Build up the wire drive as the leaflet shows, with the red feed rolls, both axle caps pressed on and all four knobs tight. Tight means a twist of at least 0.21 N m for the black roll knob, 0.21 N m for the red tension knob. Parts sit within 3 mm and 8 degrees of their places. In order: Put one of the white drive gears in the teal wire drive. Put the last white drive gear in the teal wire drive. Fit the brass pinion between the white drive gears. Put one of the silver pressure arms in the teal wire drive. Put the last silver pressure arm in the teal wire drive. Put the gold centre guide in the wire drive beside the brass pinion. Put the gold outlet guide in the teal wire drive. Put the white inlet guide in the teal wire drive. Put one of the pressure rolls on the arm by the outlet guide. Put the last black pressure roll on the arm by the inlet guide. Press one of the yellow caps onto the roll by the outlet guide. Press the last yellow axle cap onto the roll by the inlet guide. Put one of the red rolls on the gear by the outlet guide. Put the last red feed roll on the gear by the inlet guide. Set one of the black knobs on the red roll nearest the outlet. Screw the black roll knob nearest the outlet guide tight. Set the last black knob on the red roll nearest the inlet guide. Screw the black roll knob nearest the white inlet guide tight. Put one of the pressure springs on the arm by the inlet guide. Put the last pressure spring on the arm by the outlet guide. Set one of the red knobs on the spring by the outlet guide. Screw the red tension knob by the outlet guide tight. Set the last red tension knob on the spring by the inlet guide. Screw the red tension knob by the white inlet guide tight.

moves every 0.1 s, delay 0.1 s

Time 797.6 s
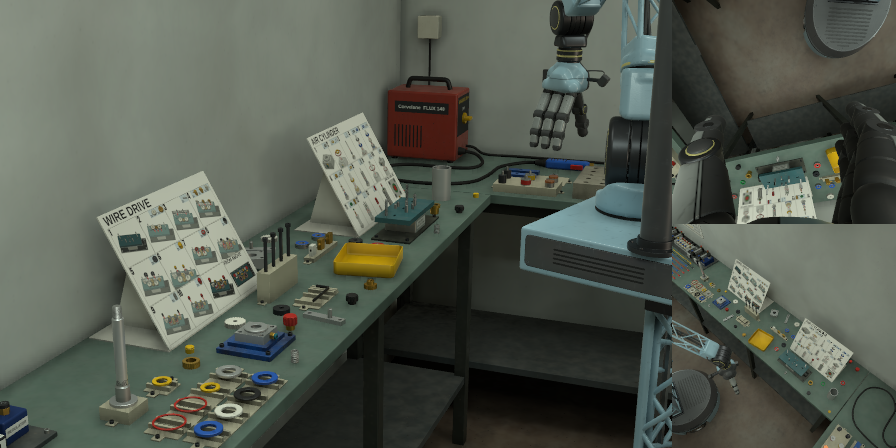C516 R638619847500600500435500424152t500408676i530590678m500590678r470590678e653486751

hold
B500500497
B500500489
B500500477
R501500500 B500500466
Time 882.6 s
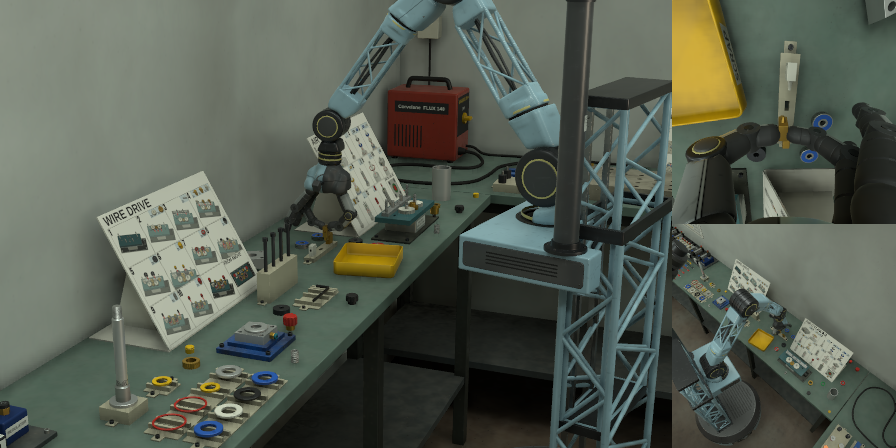C516 R496682872494600502407493537006t500483657i530596676m500513659r470598675e575525845

R534462524r500498501
R542469520
R549477517
R553488514
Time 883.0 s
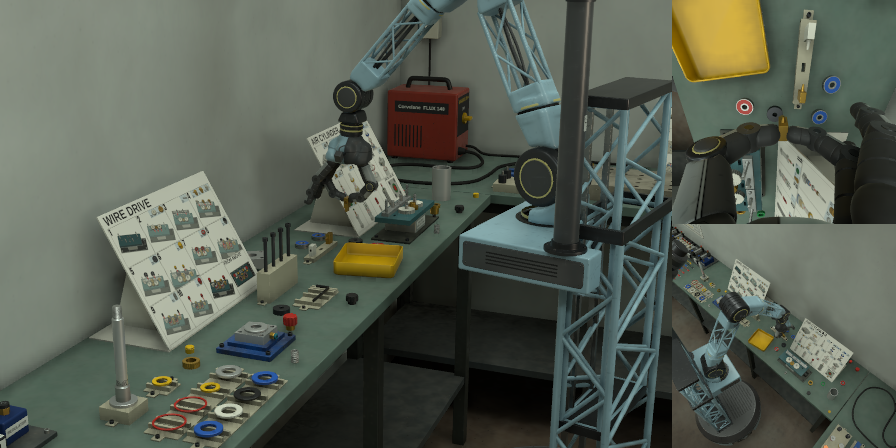C516 R512667882494600502407493537006t500483657i530595676m500513659r470596676e592517839

R554497515
R551500524
R546500535
R538500542
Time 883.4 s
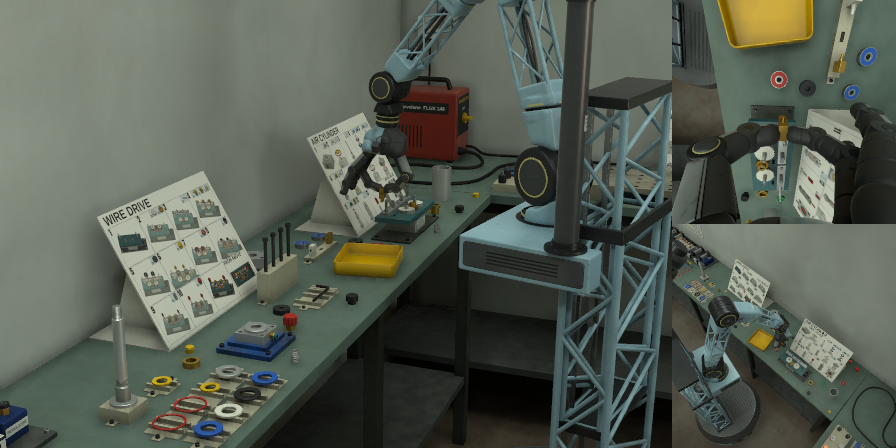C516 R535665891494600502407493537006t500483657i530595676m500513659r470596676e603514837

R529501546
R511505549
R496510548
R498518536
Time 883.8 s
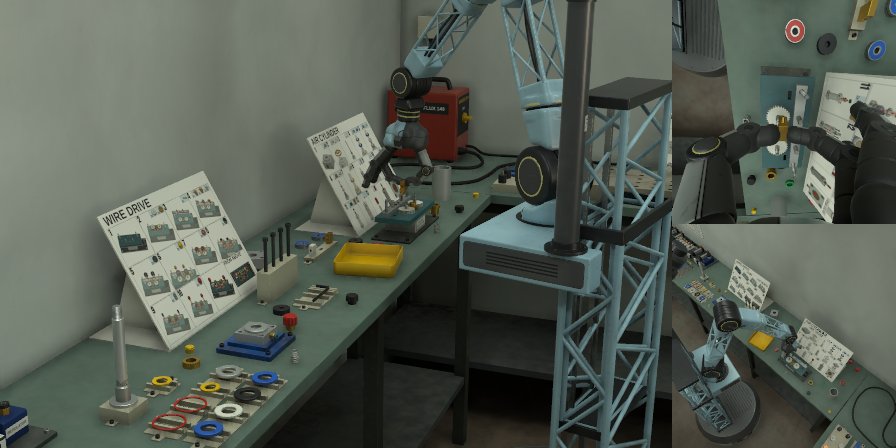C516 R544666911494600501407494537006t500483657i530595676m500513659r470596676e602518849

R508523521
R509520509
R503514503
R500507500
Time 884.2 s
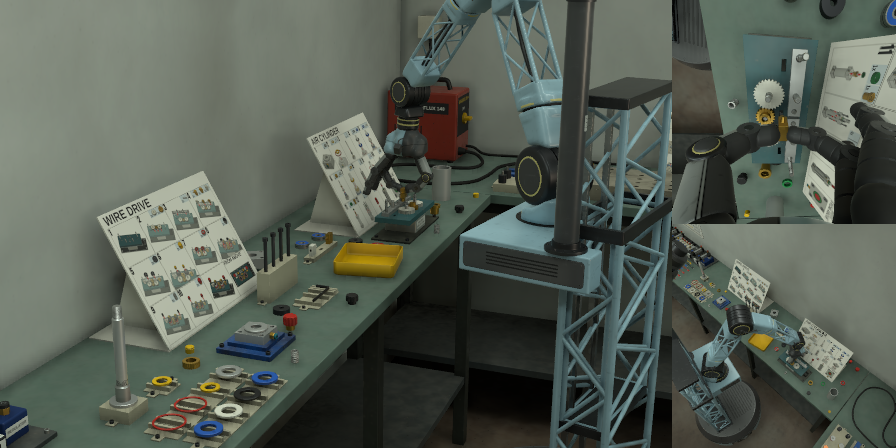C516 R546674920495600501407494537006t500483657i530595676m500513660r470596676e600521856

Re502500502
hold
hold
hold
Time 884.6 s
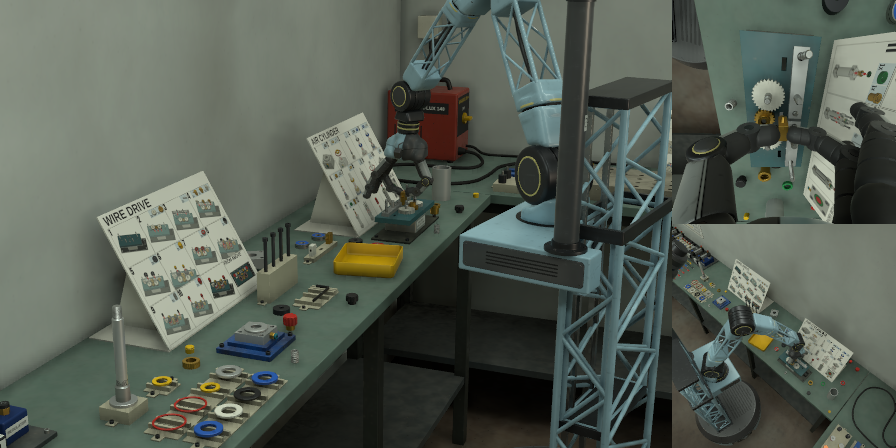C516 R546676920495600502407494537006t500483657i530595676m500513660r470596676e600522857

R501503499500499500500
R501506499
R500507500499499500500
R500506500
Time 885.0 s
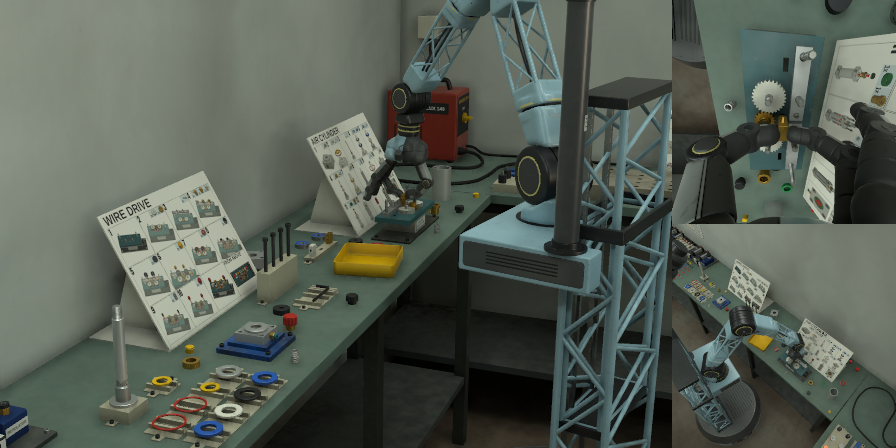C516 R546678920495600502407494536006t500483657i530595676m500513660r470596676e599522858

R500504500
hold
hold
hold
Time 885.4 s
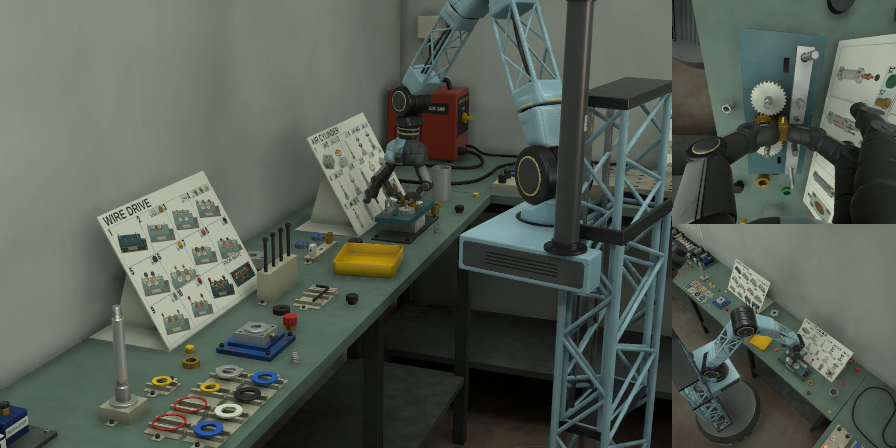C516 R546679920495600501407495536006t500483657i530595676m500513660r470596676e599523860

Rt500504498m500493497
Rt500499500m500499500
Rm500501500
hold
Rt500499499m500501499
hold
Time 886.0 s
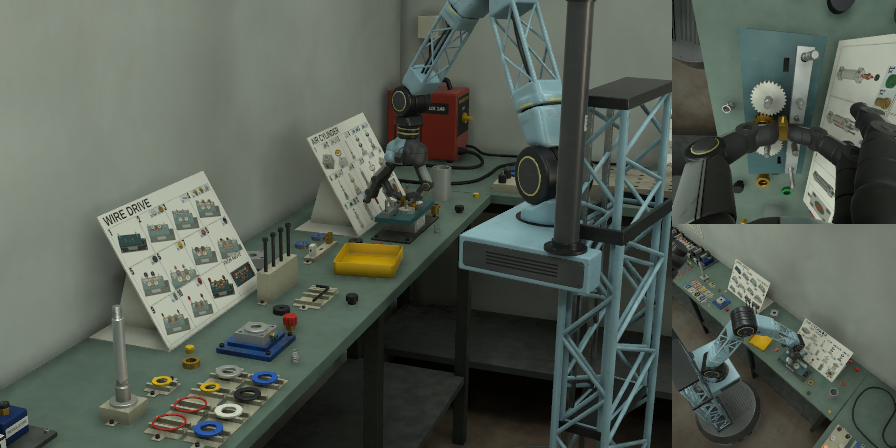C516 R546679920495600501407494536010t500482657i530595676m500515660r470596676e599523860

Rt500498499i500502499m500502499r500502499
Rt500499500i500513493m500503500r500513493
R500497500t500500501i500520489r500517490
R500491500t500500501i500518490r500516490
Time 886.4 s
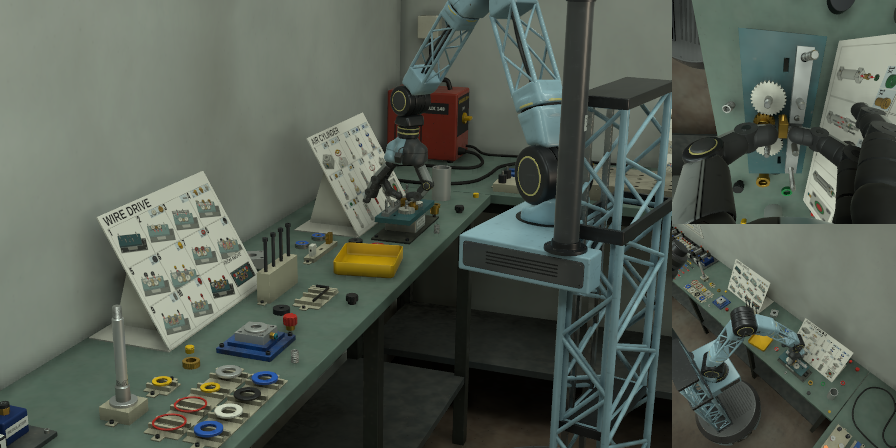C516 R546679920495600501407495536013t500480657i530602673m500517659r470602673e599523860

R496483496t500497501i500514490m500504500r500515489
R488475489i500511491r500513490
R483471478501500500500r500510492
R484470467501500501500i500506495
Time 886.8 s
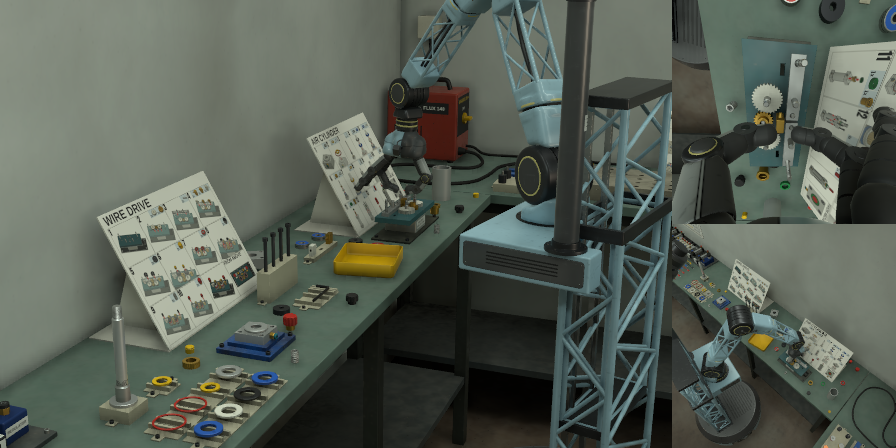C516 R543670916494600502407494536018t500478658i530620660m500520660r470621660e601519851

R486476456
R487488451500501502500
R480498452r500501499
R466501457500500501500t500499500
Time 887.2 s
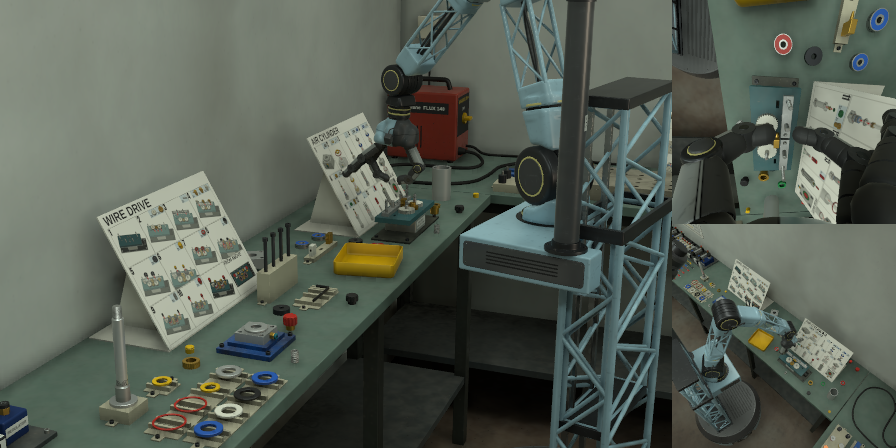C516 R537662900492600503407492536020t500478658i530624657m500521660r470624658e603514839

R454501463500500501500
R450500468500500501500
R448500475500500502500
R444500485
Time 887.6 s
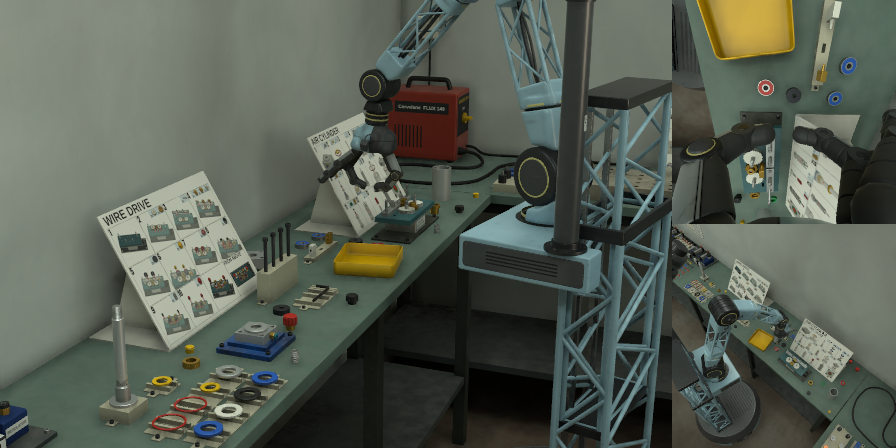C516 R516663881491600504407490537021t500477657i530624657m500521660r470624657e594516836

R448509492500500502500
R458524496
R473534499
R488537501
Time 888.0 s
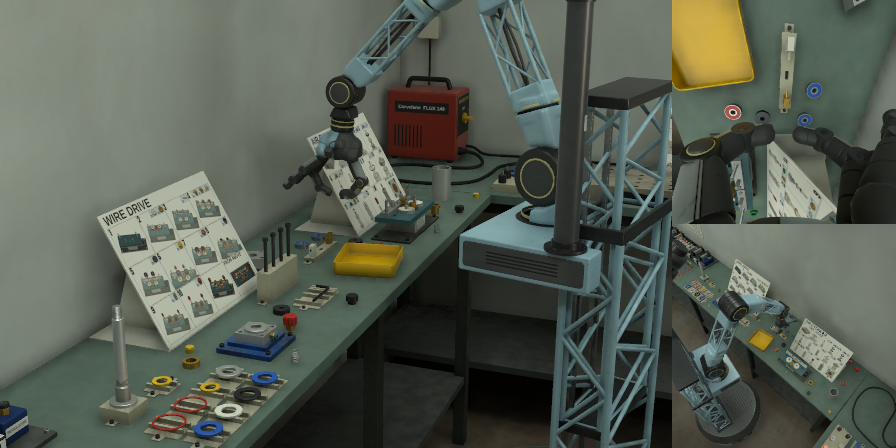C516 R496669878490599504408489537021t500477657i530624657m500521660r470625657e579523843

R499532501
R502522500
R502512500501500501500
R501505500
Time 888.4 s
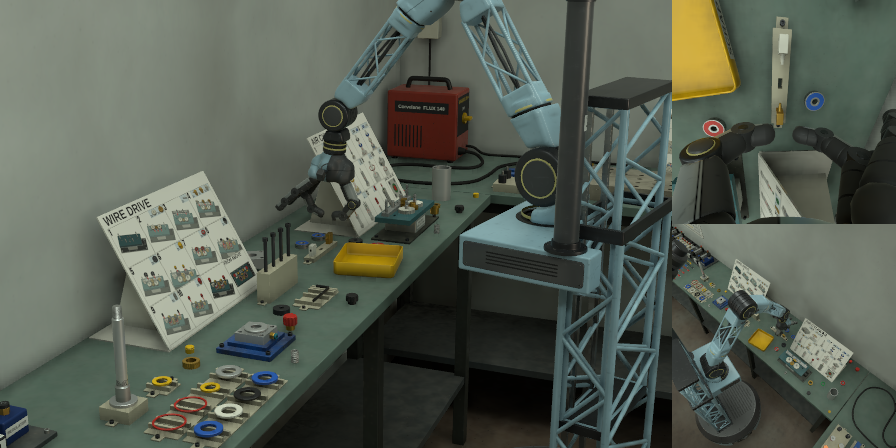C516 R494681878489599504408489537021t500477657i530624657m500521660r470625657e574526847

hold
hold
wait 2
R501504501
R501509501
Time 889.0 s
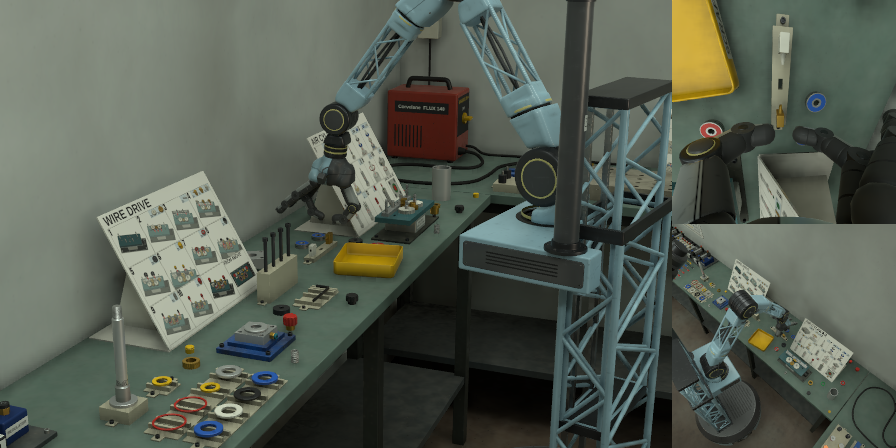C516 R494682878489599505408488537021t500477657i530624657m500521660r470625657e573527847

R500514501
R500516501
R500516500
R500514500
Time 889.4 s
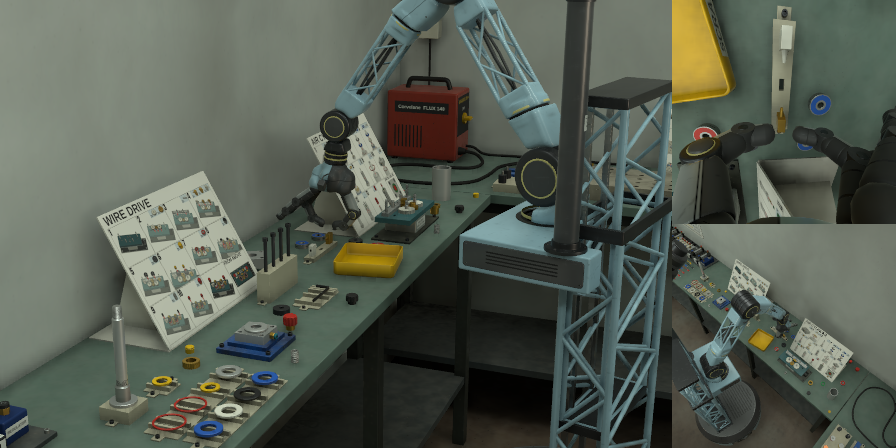C516 R494688878489599505408488537021t500477657i530624657m500521660r470625657e570529849

R500511500
R500509500
R501505500
hold
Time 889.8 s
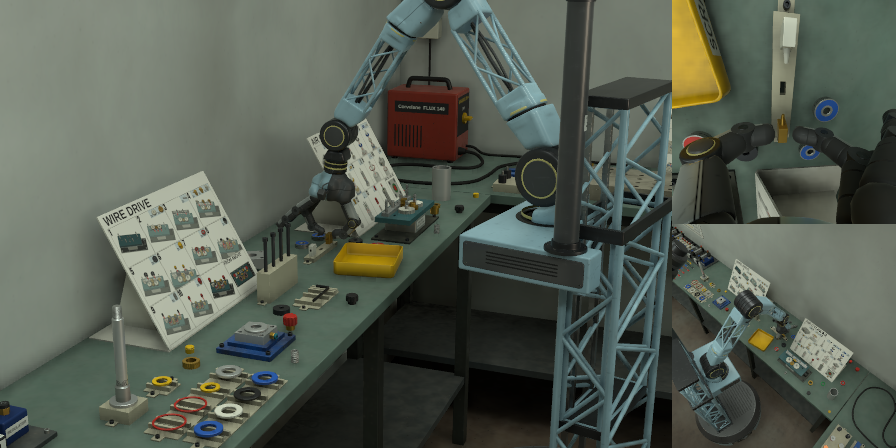C516 R494693878489599505408488537021t500477657i530624657m500521660r470625657e567532851

hold
Rt500502500m500499500
Rt500505500m500496500
R500500500
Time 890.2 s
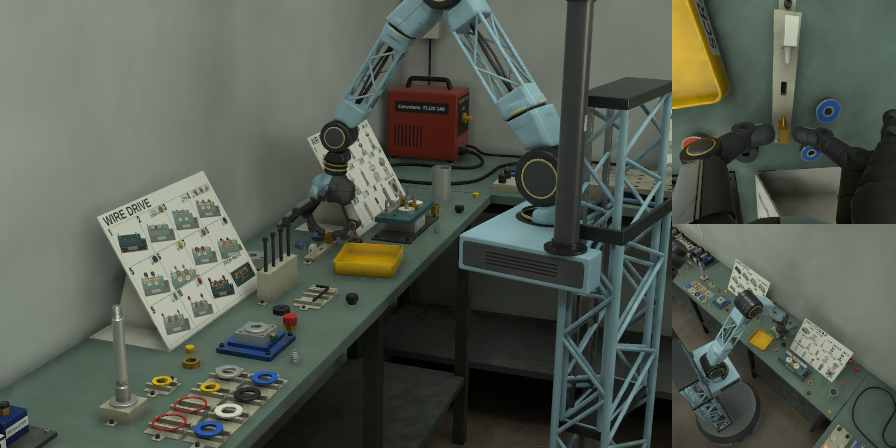C516 R494693878489599505408488537018t500478657i530624657m500520660r470625657e567531850

Rt500504500m500496500
Rt500503500m500496500
Rt500503500m500496500
Rt500503500m500496500
Rt500500499m500498499
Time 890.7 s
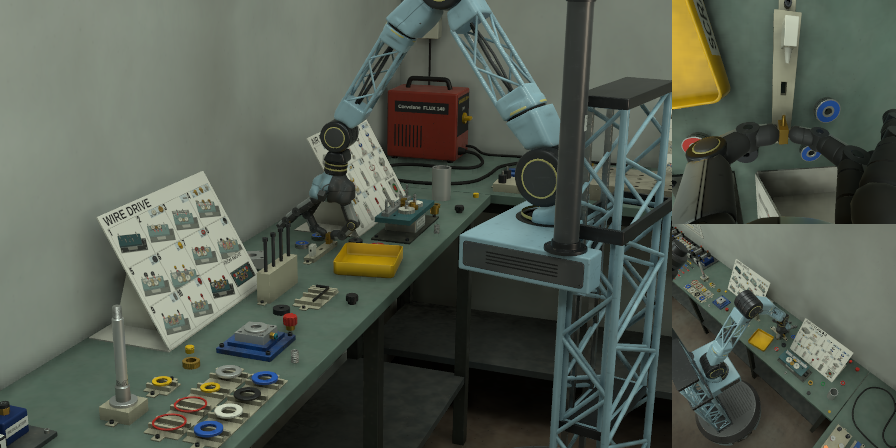C516 R494693878489599505408488537010t500483658i530624657m500515660r470625657e567531850

Rt500502498i500496504m500494497r500495504
Rt500505496i500493506m500489493r500493506
Rt500507496i500493506m500488493r500493506
Rt500508496i500492506m500488494r500492506
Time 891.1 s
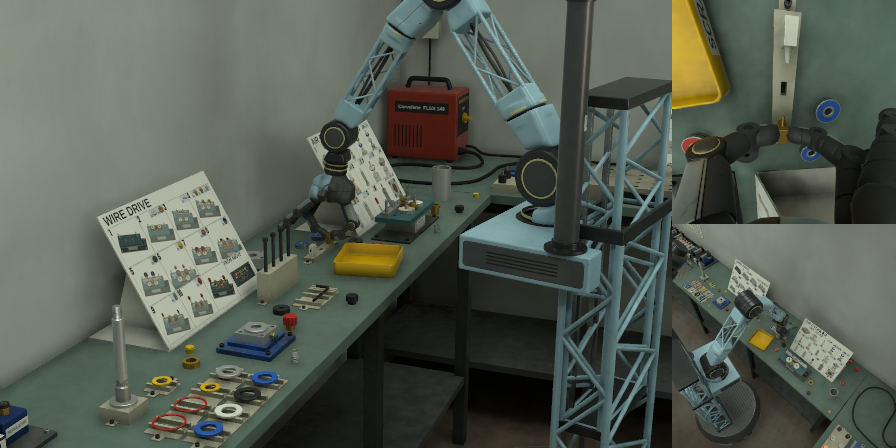C516 R494693878489599505408488537007t500483657i530620661m500513659r470620661e567531851

Ri500492506r500492506
Ri500492506r500492506
Ri500492505r500492505
R500499500i500492505r500492505
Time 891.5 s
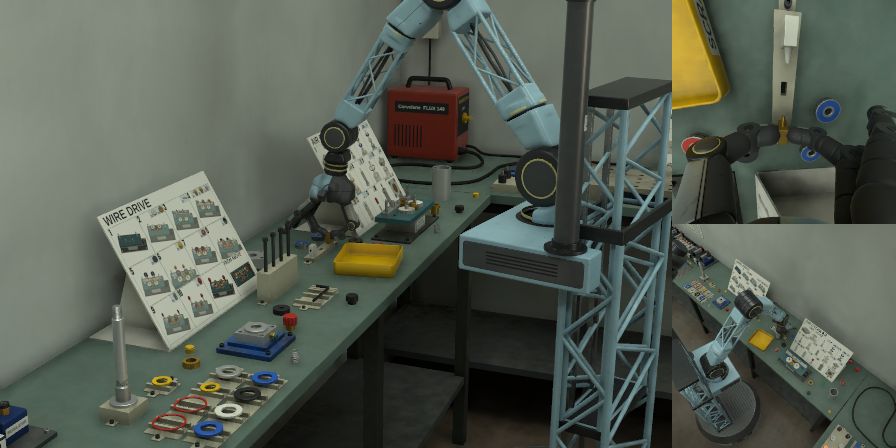C516 R494693878489599505408488537007t500483657i530611668m500513659r470611668e567532851

R500494500i500492505r500492505
R500488500i500492505r500492505
R500480500i500494503r500492504
R500471500e520488496
